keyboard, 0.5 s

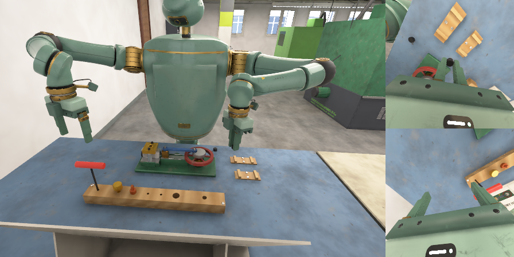R -357 293 507, 0 100 0, 92 0 -40, 98. L 155 366 574, 1 100 0, 41 -1 -91, 17. Base. Camera 473, 1 46 89, 100 -2 0

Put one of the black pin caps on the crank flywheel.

L> a103 r14 w3 e20 x8
